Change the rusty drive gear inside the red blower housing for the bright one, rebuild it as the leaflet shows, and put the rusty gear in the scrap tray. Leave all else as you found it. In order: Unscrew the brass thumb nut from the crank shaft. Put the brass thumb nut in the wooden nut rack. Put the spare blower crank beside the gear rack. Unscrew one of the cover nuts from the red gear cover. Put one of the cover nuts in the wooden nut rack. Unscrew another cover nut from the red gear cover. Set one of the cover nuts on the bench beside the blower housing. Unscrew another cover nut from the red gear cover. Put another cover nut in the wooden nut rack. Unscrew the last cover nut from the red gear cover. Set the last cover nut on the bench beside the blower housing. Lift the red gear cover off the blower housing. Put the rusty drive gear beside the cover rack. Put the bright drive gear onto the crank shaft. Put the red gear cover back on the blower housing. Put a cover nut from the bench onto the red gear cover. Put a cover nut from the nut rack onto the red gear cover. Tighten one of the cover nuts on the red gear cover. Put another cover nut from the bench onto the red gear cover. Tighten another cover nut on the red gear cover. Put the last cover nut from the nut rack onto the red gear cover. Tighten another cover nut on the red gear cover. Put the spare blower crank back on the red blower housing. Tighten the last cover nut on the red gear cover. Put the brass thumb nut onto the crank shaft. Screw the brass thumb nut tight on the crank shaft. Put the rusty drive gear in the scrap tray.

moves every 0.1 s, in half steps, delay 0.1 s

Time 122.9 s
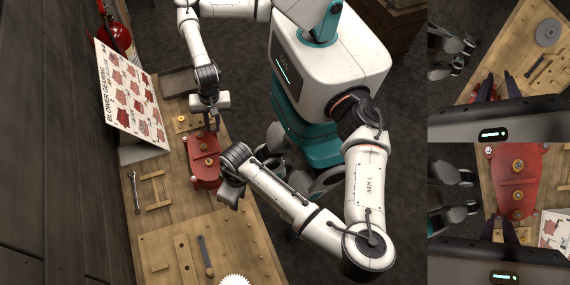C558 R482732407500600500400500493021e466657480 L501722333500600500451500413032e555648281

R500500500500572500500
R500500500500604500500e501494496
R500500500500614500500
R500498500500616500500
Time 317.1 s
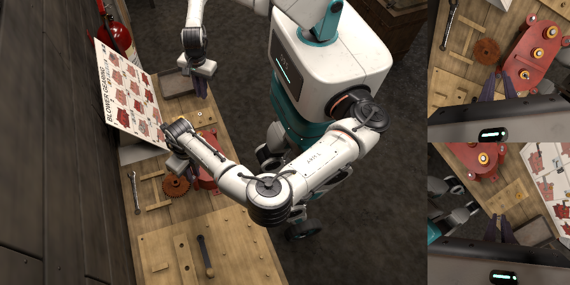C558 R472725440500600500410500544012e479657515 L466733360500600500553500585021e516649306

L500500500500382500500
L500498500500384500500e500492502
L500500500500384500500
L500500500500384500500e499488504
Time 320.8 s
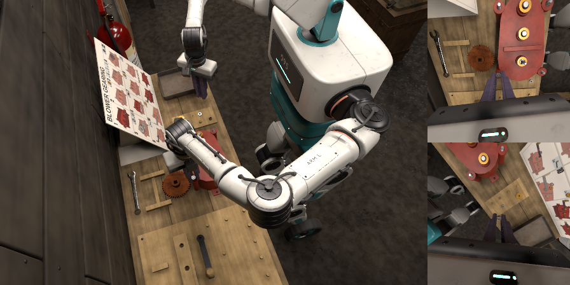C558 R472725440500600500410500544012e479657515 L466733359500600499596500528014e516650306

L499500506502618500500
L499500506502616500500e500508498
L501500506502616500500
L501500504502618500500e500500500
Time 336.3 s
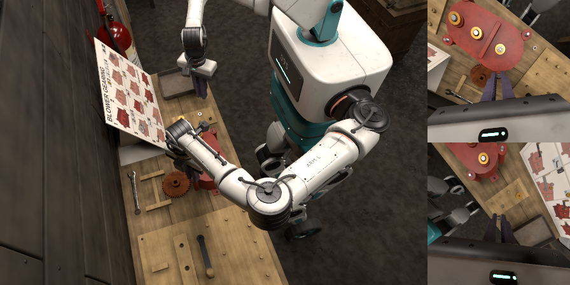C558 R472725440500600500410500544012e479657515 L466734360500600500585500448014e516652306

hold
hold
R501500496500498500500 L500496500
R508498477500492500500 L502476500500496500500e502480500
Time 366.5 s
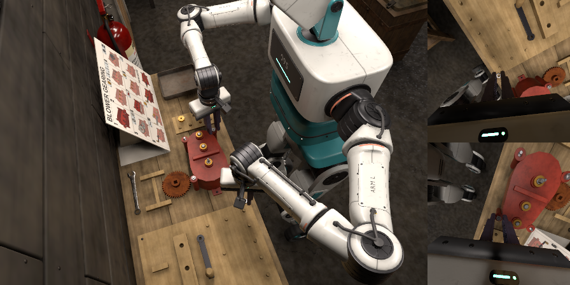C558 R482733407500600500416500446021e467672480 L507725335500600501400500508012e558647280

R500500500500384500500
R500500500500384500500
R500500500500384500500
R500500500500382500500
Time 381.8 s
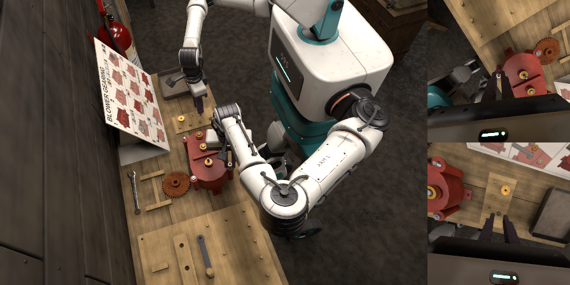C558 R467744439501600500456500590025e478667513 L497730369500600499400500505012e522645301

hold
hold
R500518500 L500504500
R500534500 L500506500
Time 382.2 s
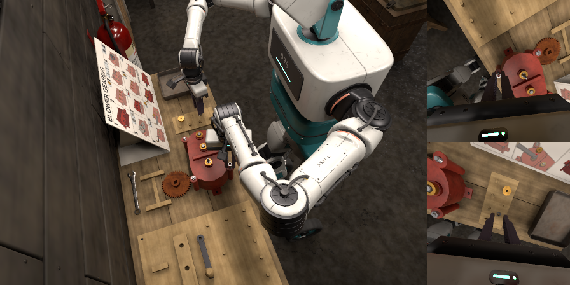C558 R467744439500600500455500589025e478668513 L496730369500600499400500505012e522645301

R500538498 L500508500
R500530498 L500508500
R500516500 L500510500
L500508502500508500500
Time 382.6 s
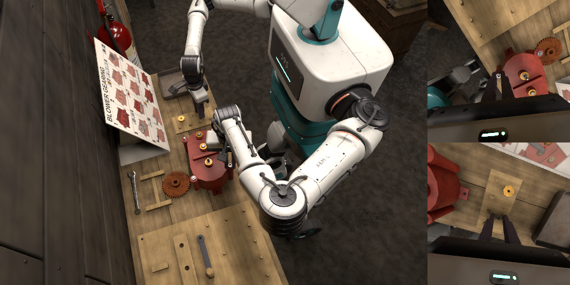C558 R467752439500600500455500589025e478671512 L497732369500600499400500505012e522646301

R500500500 L500504500500548500500
L500504500500592498500e500502498
L500504500500614498500
L500504500500618500500e500500500
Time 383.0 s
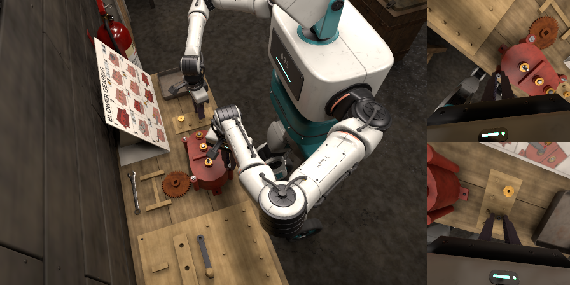C558 R467752439500600500455500589025e479671512 L497732369500600500413500549012e522646301

R500500500 L500504500500616500500
L500504502500616500500
L498504502500618498500e498502502
L500504502500618498500
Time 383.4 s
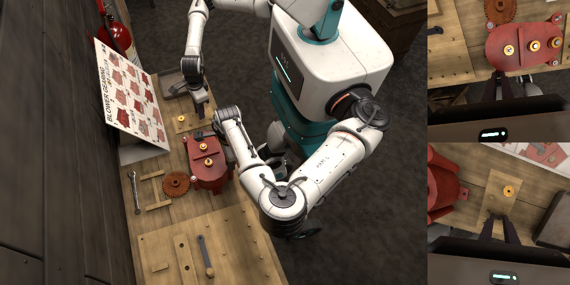C558 R467752439500600500455500589025e479671512 L497732369500600500482500598012e522647301

L500504502500618500500
L500504502502618500500e500498502
L500504502502618500500
L500504502500618500500
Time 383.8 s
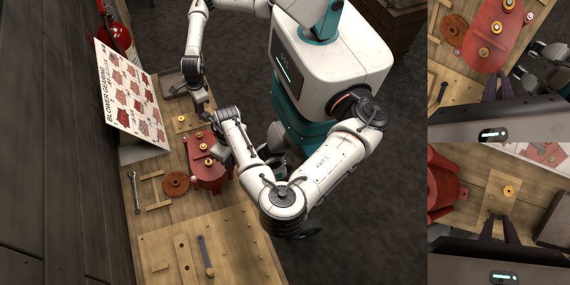C558 R467752439500600500455500589025e479671512 L497732369500600500565500576012e522646301

L500504502500616500500
L500504502502616500500e500500502
L500504502502618500500
L500504502500618500500
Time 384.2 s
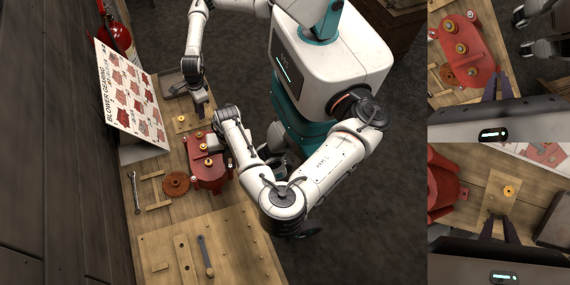C558 R467752439500600500455500589025e479671512 L497732369500600500600500499012e522647301

L500504502500618500500
L500504502502618500500e500502502
L500504502502618498500
L500504502500618498500
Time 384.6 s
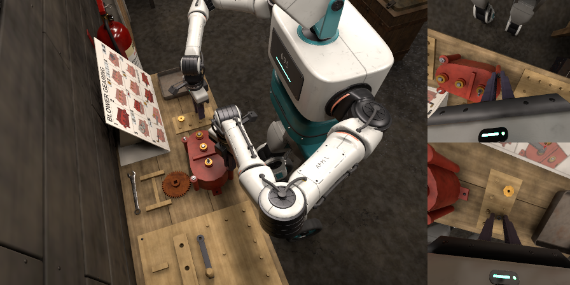C558 R467752439500600500455500589025e479671512 L497732369500600500562500422012e522647301

L500504502500616500500e500502498
L500504502502616500500
L500504502502618500500e502500498
Re498492500 L500504502500618500500
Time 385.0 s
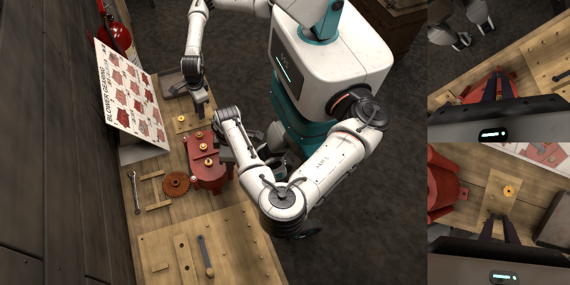C558 R467752439500600500455500589025e479671512 L497732369500600500480500402012e522647301

L500504502500618500500
L500504500500610498500
L500504500500568498500
L500504500500524500500
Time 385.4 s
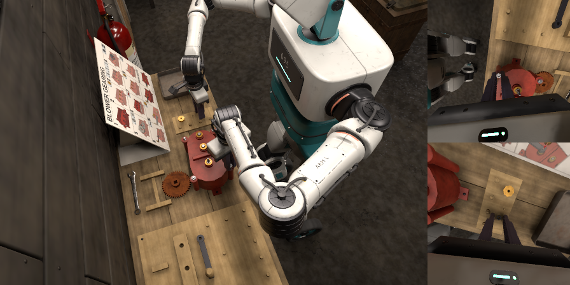C558 R467752439500600500455500589025e478670512 L497732369500600499415500447012e521647301

hold
hold
L500500500
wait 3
R500500500500500500475 L500500500500500500514
L500500500500500500509
hold
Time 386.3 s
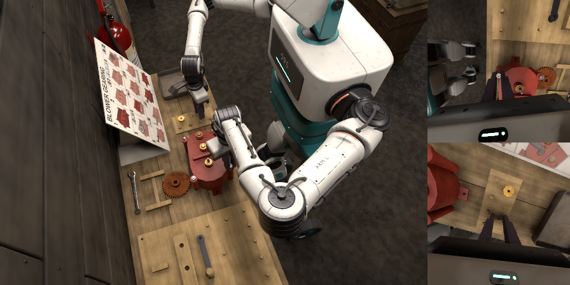C558 R467752439500600500455500589025e478670512 L497732369500600499413500451012e521647301

hold
hold
hold
R500492500 L500500500500482500500
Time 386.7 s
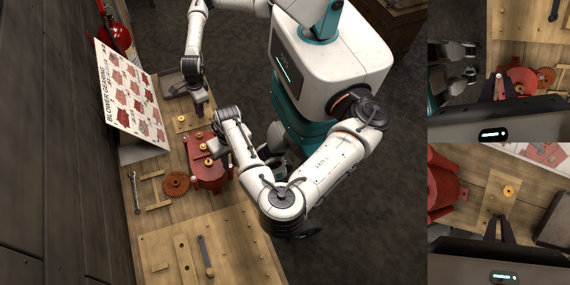C558 R467752439500600500455500589012e478670512 L497732369500600499413499451021e521647301

R500470500500498500500 L500502500502438500500
R496446499500494500500 L500504500502400500500
R490424498500484500500 L500502500500386500500e500498500
R475418493500474500500 L498500502500382500500
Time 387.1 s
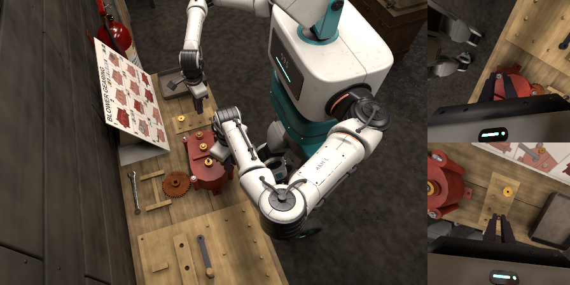C558 R467743439500600500452500587012e478668512 L497733369500600500450500414021e522648300

R448430484500468500500 L500500502500382500500
R429448477502466500500 L500500500500384500500e497500504
R431462477502472500500 L500500498500384500500
R443472481500478500500 L500500500500382500500e500496502
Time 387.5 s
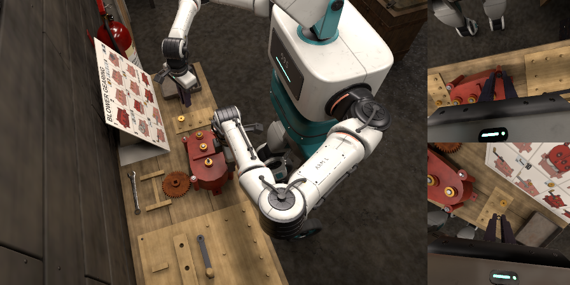C558 R455729435500600500432500574012e475661508 L496733369500600500535500406021e522648300

R456480488500484502500 L500500500500382500500
R469486492500488502500 L500500500498384500500
R485494495 L500500500500384500500
L500500500500384500500e500496500
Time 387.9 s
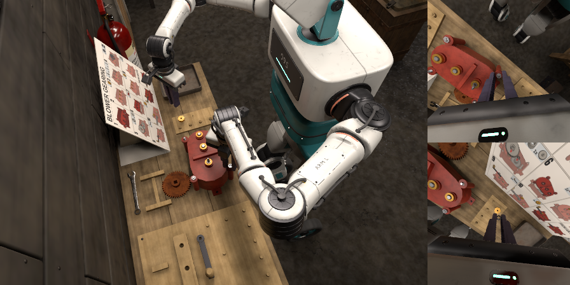C558 R446725432500600500424500565012e472659503 L497733369500600500595500468021e522648300

R500500500 L500500500500384500500
L500500500500382500500
L500500500500382500500e500500500
L500500500500384500500
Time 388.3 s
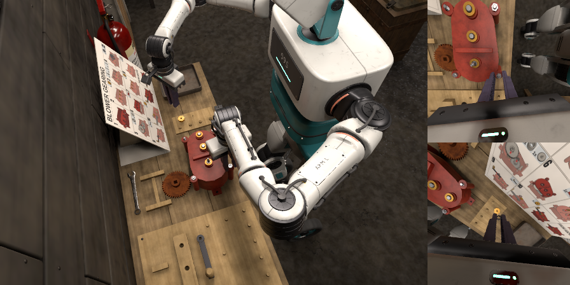C558 R446725432500600500424500565012e472659503 L497733369500600500584500554021e522648300

L500500500500384500500
L500500500500384500500e500496500
L500500500500384500500
L500500500500382500500
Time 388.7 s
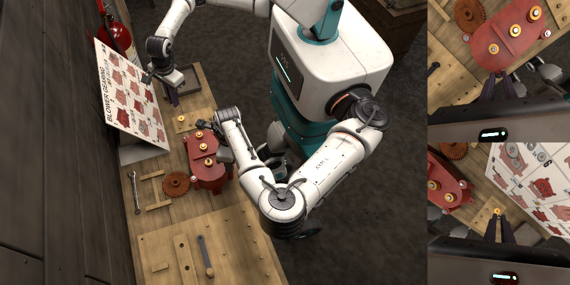C558 R446725432500600500424500565012e472659503 L496733369500600500512500599021e522648300

L500500500500382500500e500500500
L500500500500384500500
L500500500500384500500
L500500500500382500500e500498500
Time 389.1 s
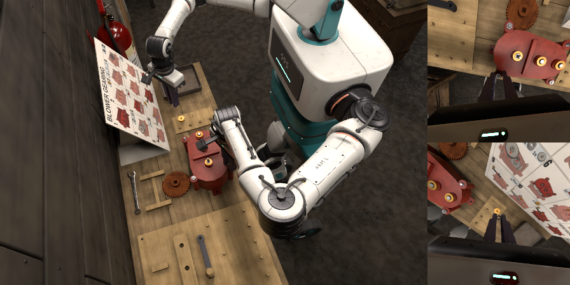C558 R446725432500600500424500565012e472659503 L497733369500600499431500572021e521648301

L500500500500382500500
L500500502500402500500
L500500500500448500500
L500500500
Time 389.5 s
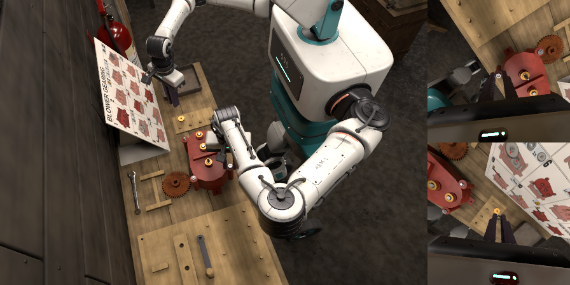C558 R446725432500600500424500565012e472659503 L496733369500600499400501504021e521648301

hold
hold
L500500500500500500479
hold
hold
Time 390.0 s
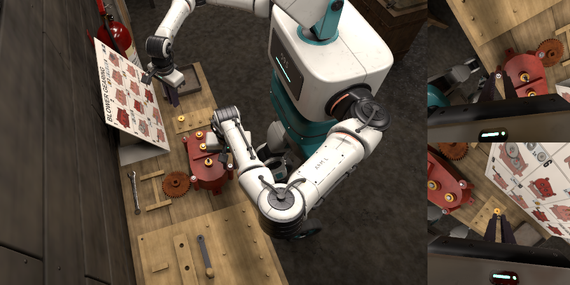C558 R446725432500600500424500565012e472659503 L496733369500600499400500502021e521648301

hold
hold
hold
L500500500502518502500
L500500500502564500500e502494498
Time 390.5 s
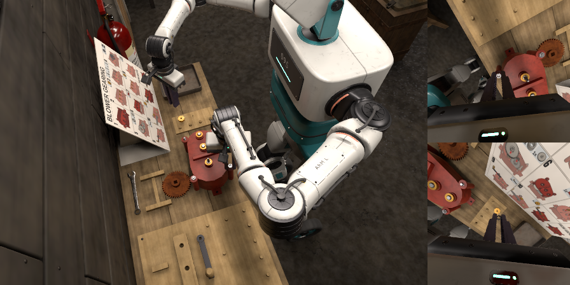C558 R446725432500600500424500565012e472659503 L497733369501600500400501503014e521648301

L500500500500602500500
L500500502500614500500
L500500502500616500500
L500500502500618500500e497496504
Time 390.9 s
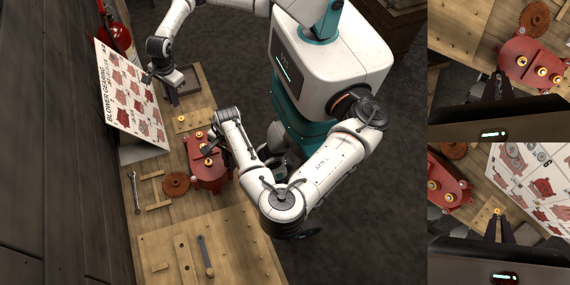C558 R446725432500600500424500565012e472659503 L497733369500600500429500570014e522648300

L500500502500618500500
L500500502500616500500
L500500502500616500500e500498500
L500500502500618500500
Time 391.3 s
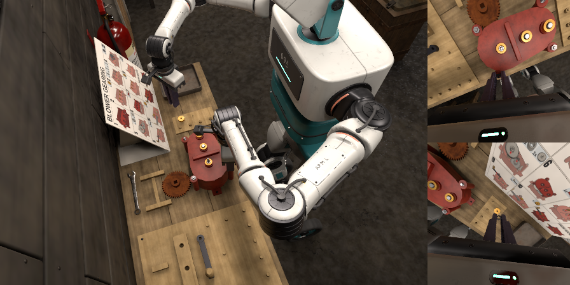C558 R446725432500600500424500565012e472659503 L497733369500600500509500600014e522648300

L500500502500618500500
L500500502502616500500e500500502
L500500502502616500500
L500500502500618500500
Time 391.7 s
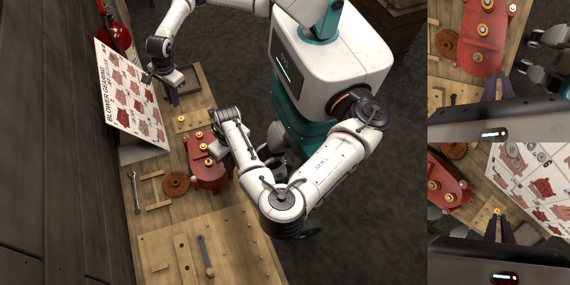C558 R446725432500600500424500565012e472659503 L497733369500600500583500556014e522648300

L500500502500618500500e500498500
L500500502500618500500
L500500502500618500500
L500500502500616500500e500496500
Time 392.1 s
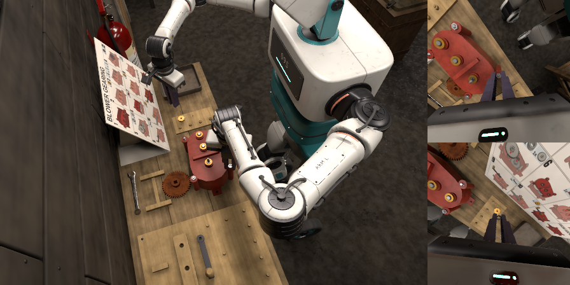C558 R446725432500600500424500565012e472659503 L497733369500600499595500470014e522648301

L500500502502616500500
L500498502500618498500
L500498502500618500500e500498500
L500498502500616500500
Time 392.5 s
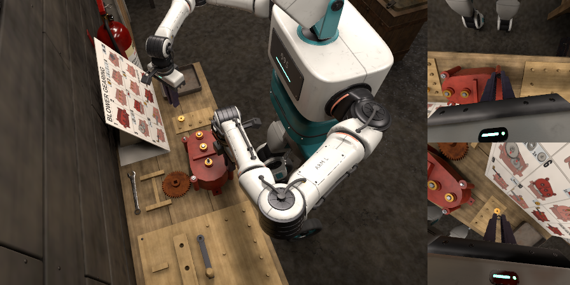C558 R446725432500600500424500565012e472659503 L497733369500600500537499407014e521648301

L500498502500616500500
L500498502502618500500e502498498
L500498502502618500500
L500498502500616500500
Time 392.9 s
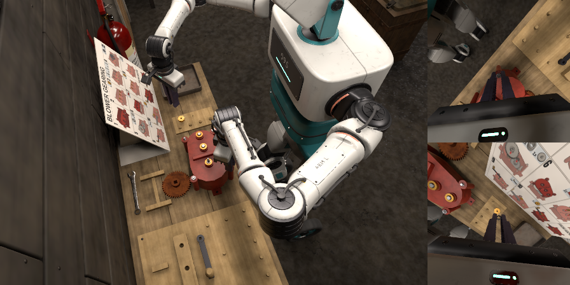C558 R446725432500600500424500565012e472659503 L497733369500600500452500412014e521648301

L500498502500598500500
L500498502500554500500
hold
hold
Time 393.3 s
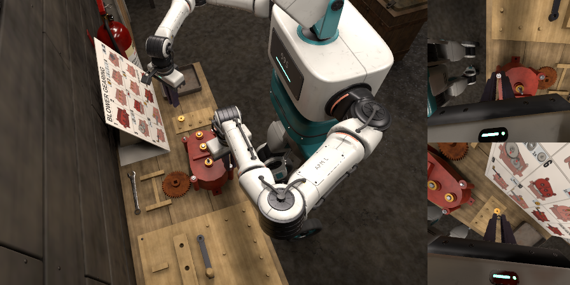C558 R446725432500600500424500565012e472659503 L497733369500600500412500452014e521648300

L500498502500500500514
L500498502502500500507
hold
hold
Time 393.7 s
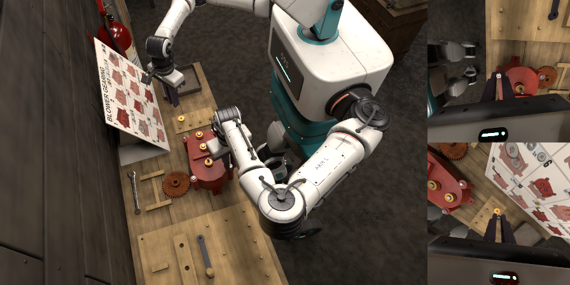C558 R446725432500600500424500565012e472659503 L497733369500600500412500453014e522648300

hold
hold
L500500498500496500500
L500500498500460500500e499490504
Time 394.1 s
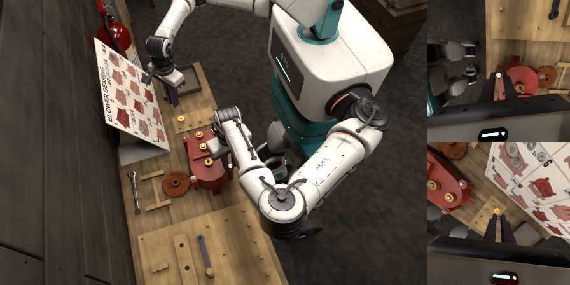C558 R446725432500600500424500565012e472659503 L496733369500600500412500452021e522648300

L500500500500414500500
L500500500500390498500
L502502500500384498500
L500500498500382500500e500498502
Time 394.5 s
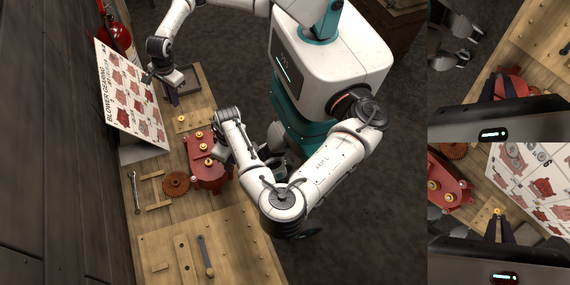C558 R446725432500600500424500565012e472659503 L497733369500600500459500409021e522648300

L500500500500382500500
L500500500500384500500
L500500500498384500500e498498502
L500500500498382500500
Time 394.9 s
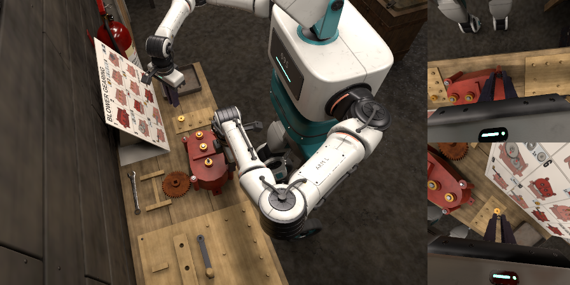C558 R446725432500600500424500565012e472659503 L497733369500600500544500410021e522648300

L500500500500382500500
L500500500500384500500e500496500
L500500500500384500500
L500500500500384500500
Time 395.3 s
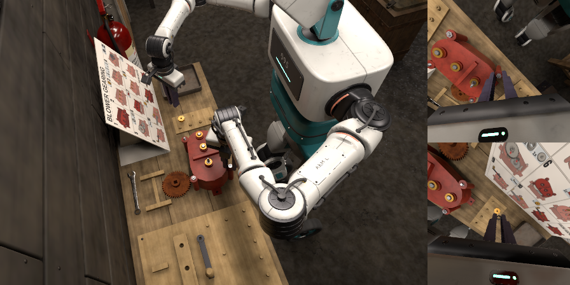C558 R446725432500600500424500565012e472659503 L497733369500600500598500478021e522648300

L502500500500382500500
L500500500500382500500e500496500
L500500500500384500500
L500500500500384500500
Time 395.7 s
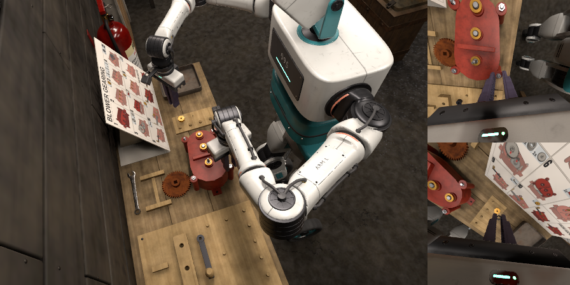C558 R446725432500600500424500565012e472659503 L497733369500600500579500562021e522648300

L500500500500384500500e500498500
L500500500500384500500
L500500500500382500500
L500500500500382500500e500500498
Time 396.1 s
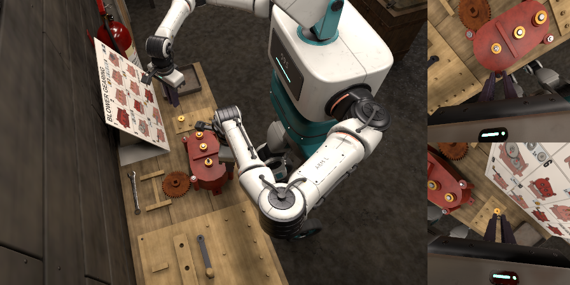C558 R446725432500600500424500565012e472659503 L497733369500600500502500600021e522648301

L500500500500384500500
L500500500502384500500
L500500500502382500500e502500498
L500500500500382500500
